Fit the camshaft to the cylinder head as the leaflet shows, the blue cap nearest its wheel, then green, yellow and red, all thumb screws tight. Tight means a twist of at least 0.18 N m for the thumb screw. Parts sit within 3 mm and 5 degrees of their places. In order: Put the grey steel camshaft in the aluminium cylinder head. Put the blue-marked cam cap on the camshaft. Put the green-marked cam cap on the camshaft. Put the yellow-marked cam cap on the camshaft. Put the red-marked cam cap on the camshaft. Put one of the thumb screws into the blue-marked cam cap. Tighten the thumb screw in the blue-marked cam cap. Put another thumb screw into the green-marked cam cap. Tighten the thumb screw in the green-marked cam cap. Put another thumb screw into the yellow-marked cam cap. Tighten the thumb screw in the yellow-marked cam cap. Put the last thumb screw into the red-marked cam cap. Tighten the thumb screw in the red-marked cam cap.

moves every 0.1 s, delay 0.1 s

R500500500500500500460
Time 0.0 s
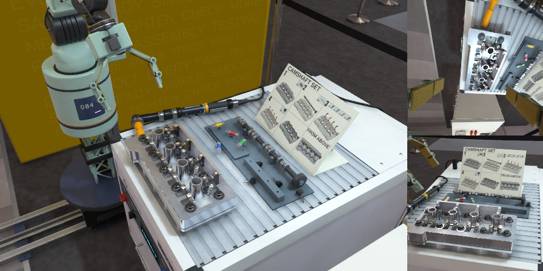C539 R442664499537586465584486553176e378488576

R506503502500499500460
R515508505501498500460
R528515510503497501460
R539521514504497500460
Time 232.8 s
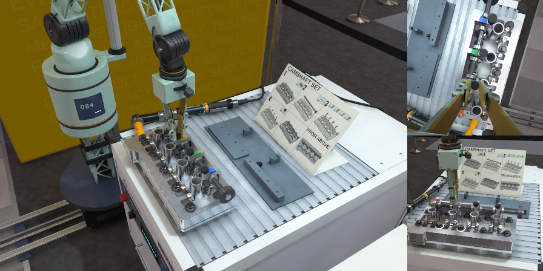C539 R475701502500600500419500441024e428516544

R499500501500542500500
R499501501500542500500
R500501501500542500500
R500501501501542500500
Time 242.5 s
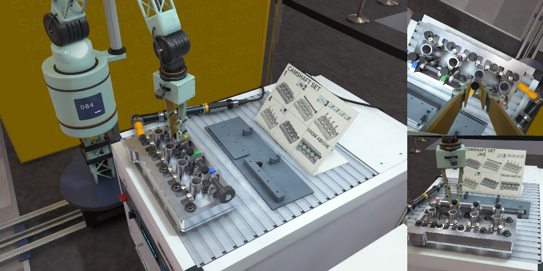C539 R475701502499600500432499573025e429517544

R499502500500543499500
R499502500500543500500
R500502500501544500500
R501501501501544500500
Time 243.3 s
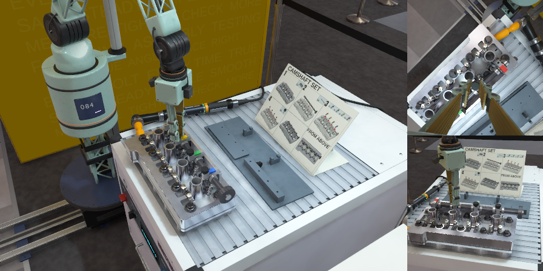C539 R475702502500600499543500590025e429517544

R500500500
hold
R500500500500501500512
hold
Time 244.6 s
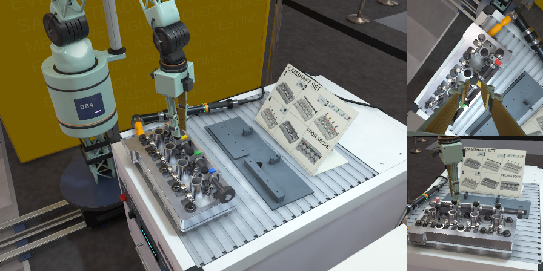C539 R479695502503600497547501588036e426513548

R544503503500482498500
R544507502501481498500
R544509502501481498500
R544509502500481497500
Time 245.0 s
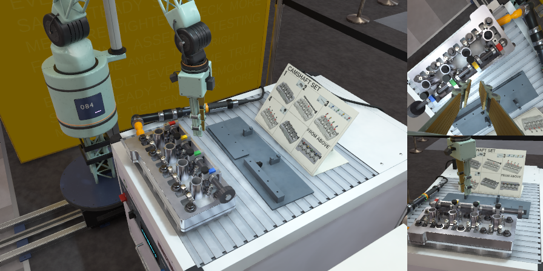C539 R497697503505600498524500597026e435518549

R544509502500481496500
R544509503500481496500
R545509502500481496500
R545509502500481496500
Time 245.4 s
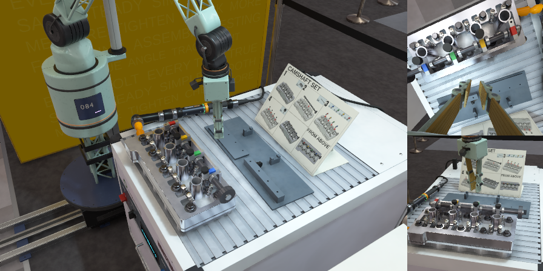C539 R513700504507600500501500600026e445525548

R545509502500481495500
R544511502500482495500
R544512502499482495500
R544516502499481495500
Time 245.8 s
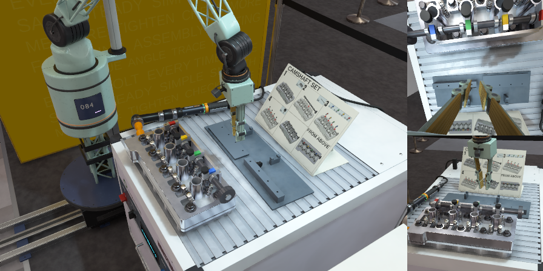C539 R533704505510599503471500596026e454534547

R542521502500481495500
R538529502501481496500
R533535502501482497500
R524539501501486497500
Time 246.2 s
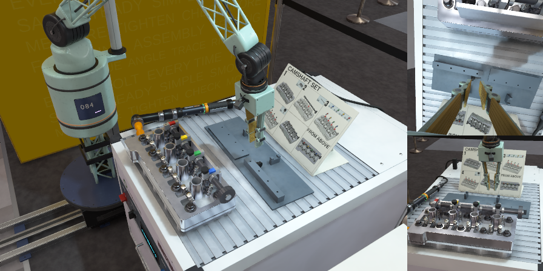C539 R550713505512599507446501584026e465546544

R514538500501491498500
R506530499
R502521500501499499500
R500510500
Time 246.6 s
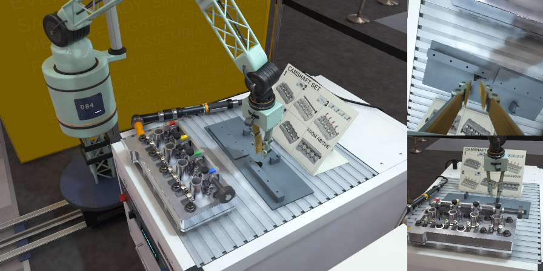C539 R555727505511599510437500578026e473559541

hold
hold
hold
R500506500
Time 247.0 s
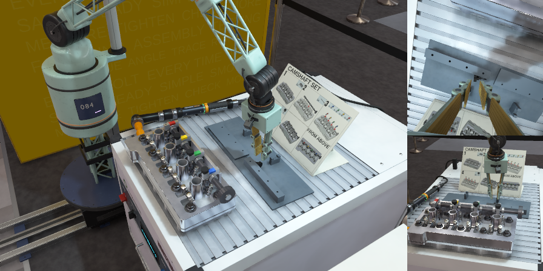C539 R555728505512599510437500578026e474561540

R501513500
R501518501
R502517501
R501513501
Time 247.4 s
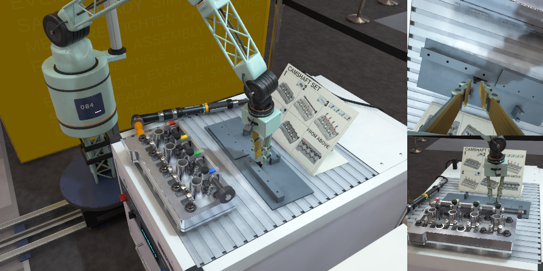C539 R555733506512599510437499578026e475564539

R501510500
R500506500
R500501500
hold
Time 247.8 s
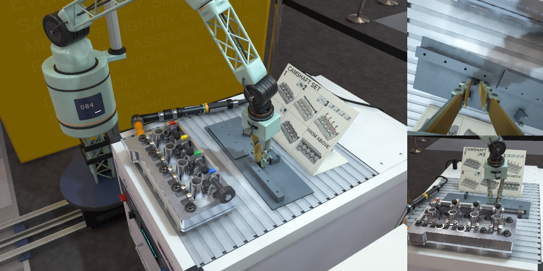C539 R556737506512599510437500578026e477567538

R500499500499499500474
hold
R500500500500500500500
hold
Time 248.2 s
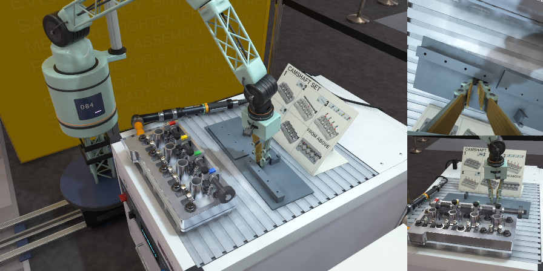C539 R556737506512599509436500577011e477566539

hold
hold
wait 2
R501490501500498500500
R501481502499496499500
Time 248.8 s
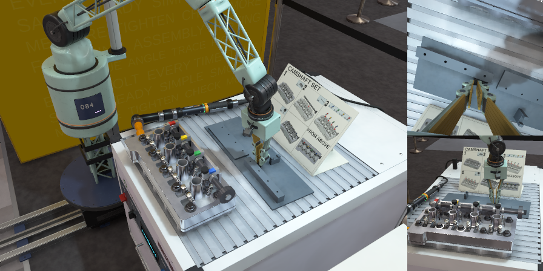C539 R556737506512599510437500577010e477566538

R500478503498490499500
R498485504497484500500
R496490505497481500500
R495491506497480500500
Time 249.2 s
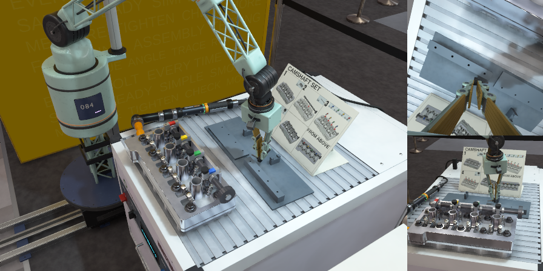C539 R556729507512599509425503566010e475561541

R494492507497480499500
R494493507497480500500
R493494507497480500500
R493496507497480500500
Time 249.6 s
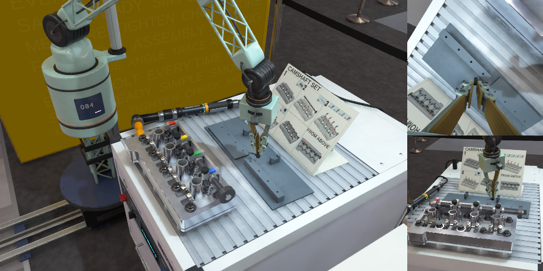C539 R553726509511599507411507545010e473557544

R492497508497481500500
R492496508497481499500
R491497508497480499500
R492498507497480500500
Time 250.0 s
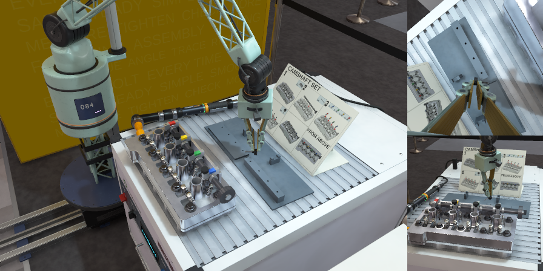C539 R550725513511599505401510514010e472553546

R491499507497480500500
R491499507497481500500
R491499508497481500500
R492499508497480499500
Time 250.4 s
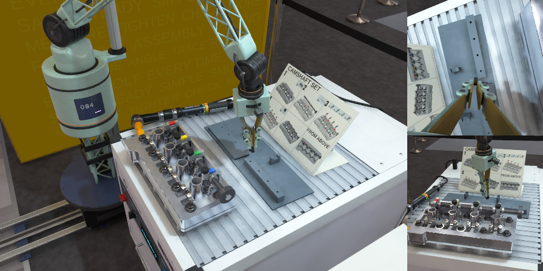C539 R547724516510599504401511489010e471550549

R491500508497480500500
R491499508497480499500
R492500508497481500500
R491501507497481500500
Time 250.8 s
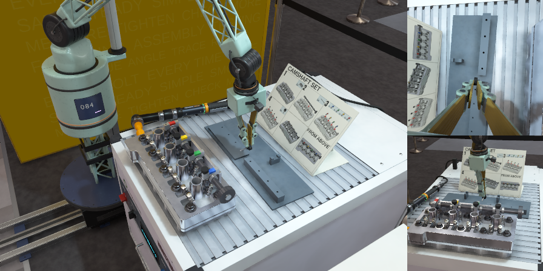C539 R543724519511599502410511457010e469547551

R491501507497480500500
R491501507497480499500
R492500507497480499500
R491502508497481499500
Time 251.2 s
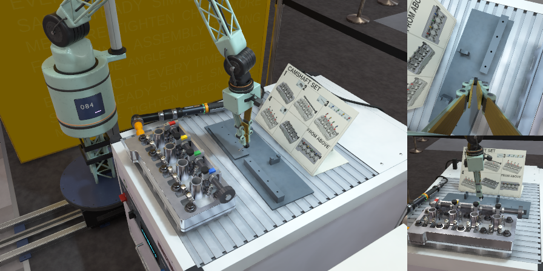C539 R539724522512599500426509433010e468544553

R491503507498481500500
R491504507497480500500
R492504507497480499500
R491504507497480499500
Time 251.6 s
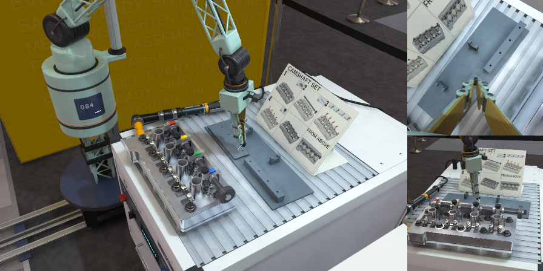C539 R536726525513599500448506415010e468543554

R492505506497481499500
R493506506497481500500
R495508505497481499500
R495509505497481499500
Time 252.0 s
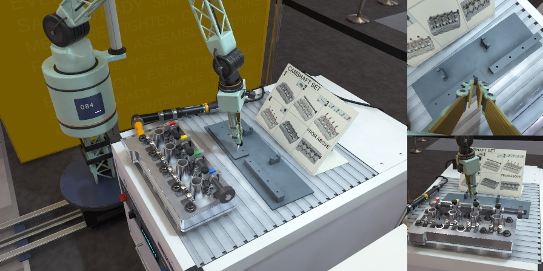C539 R533728527514599499470503405010e467542555

R495512503498484499500
R497514503499488500500
R498514501499494500500
R499513501
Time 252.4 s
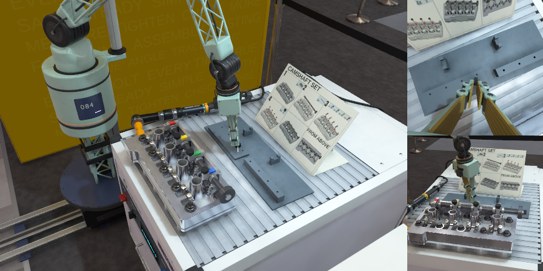C539 R531732529516599499493500400010e469544554

R500507500
hold
hold
hold
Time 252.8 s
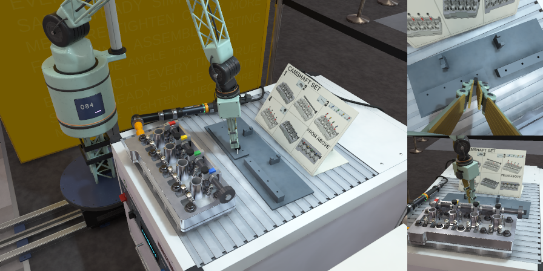C539 R531735529516599499495500400010e470546554

R500501500500499500516
hold
hold
hold
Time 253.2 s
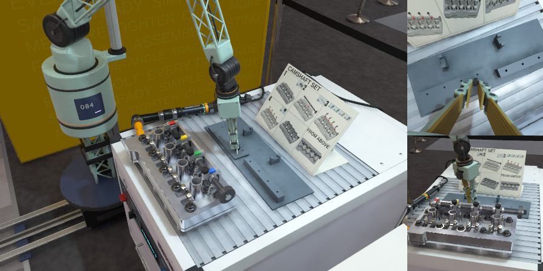C539 R531736529516599499496500400024e470546554

hold
hold
hold
R499489500500501499500
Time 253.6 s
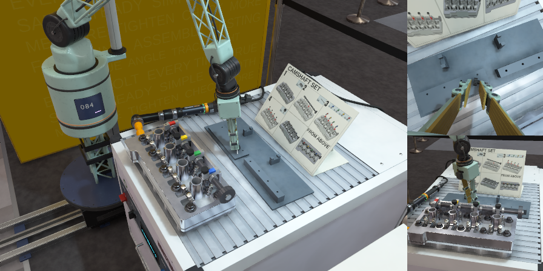C539 R531736529516599499496500400026e470546554

R498479500499502498500
R498479500500508500500
R500490501501515503500
R502497500501519504500
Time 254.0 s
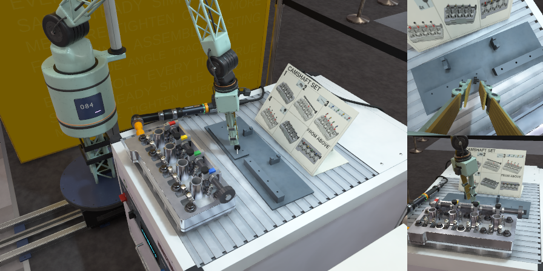C539 R530729529516599498488500401026e467541555

R501496501500520504500
R501496501499520504500
R501497502498520504500
R501496502497520504500
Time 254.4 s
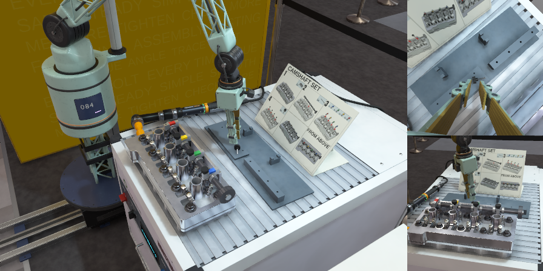C539 R531728529510599494461499408026e468541559

R502497502496520503500
R502498502495520503500
R502498503494519502500
R502497503493519502500
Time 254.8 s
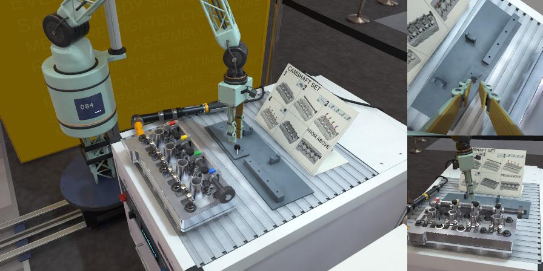C539 R531727530504599488439493421026e471542563

R502497503491519501522
R503498504491519500500
R502499505490518499500
R502499504489518498500
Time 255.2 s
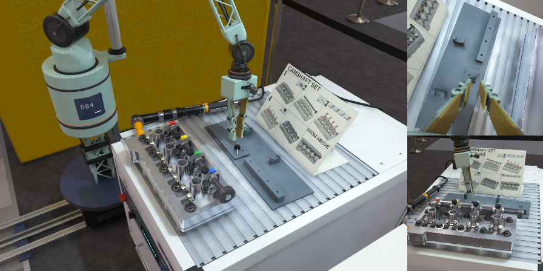C539 R533725532498597477418485444032e474543570

R502499504489517497500
R503500504489517496500
R502500504489516495500
R502500505488516494500
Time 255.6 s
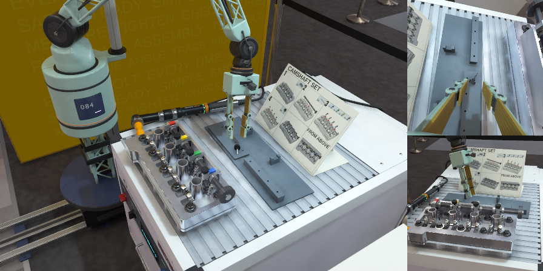C539 R533725533495593464407483468048e478544578

R502500504488515493500
R502501504488515491500
R502502503488514490500
R502503503489512490500
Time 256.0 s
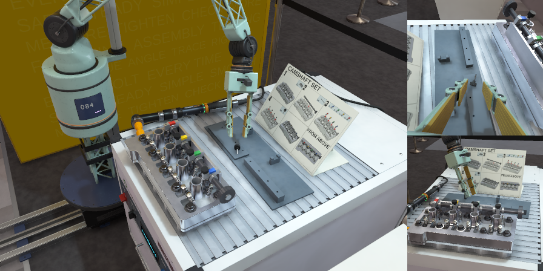C539 R534725535496587451401491492048e482547586

R501506502491510492500
R500509499494507495500
R500512497
R500509497499501500500
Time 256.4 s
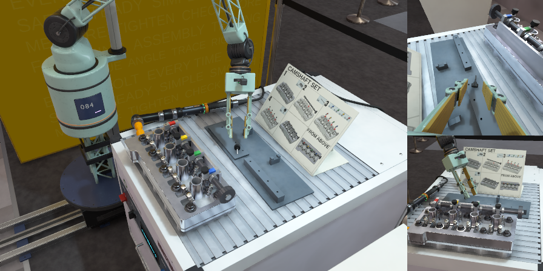C539 R535728535498582443400500505048e486551591

R499504499
hold
hold
R500506498
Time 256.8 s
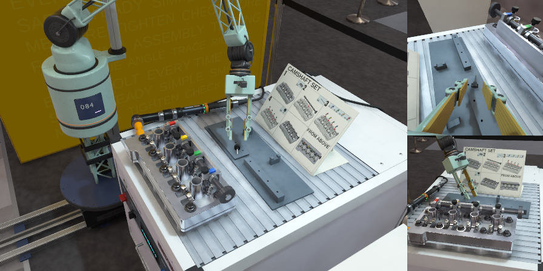C539 R535730534497582442400500505048e488553591

R500512496500501500500
R500517494500502500500
R499516494
R499514495
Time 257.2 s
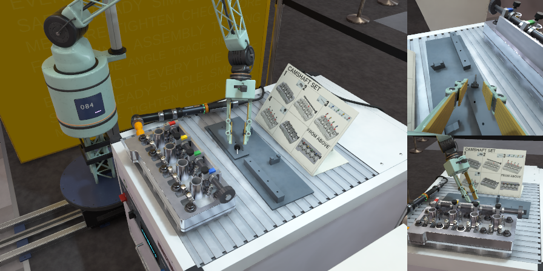C539 R535734533496582442400500507048e490557590

R500510497
R501505499
hold
R500500500
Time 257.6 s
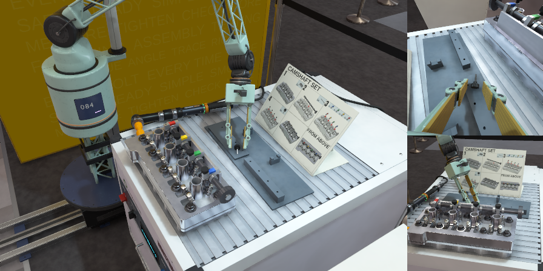C539 R535738531496582442400500507048e492560588

R500500500501500500460
R500500500501500500460
R500500500500500500460
R500500500500500500460
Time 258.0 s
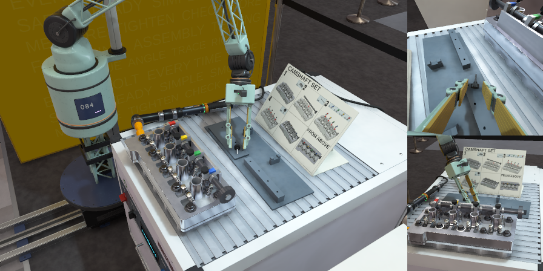C539 R535738531496582443400500507040e491560588

R500500500500500500466
hold
hold
hold
R500488500
